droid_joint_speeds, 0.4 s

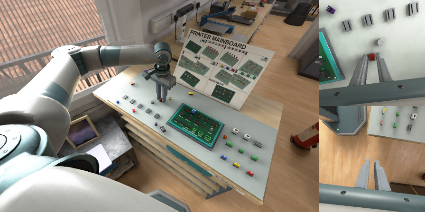R joints 109 74 -83 143 -66 101 -9, 344 -340 1088, 0 0 -100, 99 -16 0, 13. L joints 73 46 -80 108 -102 92 -134, 574 246 875, 0 0 -100, 25 97 0, 23. Torso joints 705. Base. Camera 123 33 1425, 56 28 -78, 45 -90 0

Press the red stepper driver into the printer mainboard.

[0.00, 0.00, 0.00, 0.00, 0.00, 0.00, 0.00, 0.90, 0.00, 0.01, 0.01, 0.00, 0.01, -0.01, -0.01, 1.00, 0.000, 0.000, 0.000, 0.000]
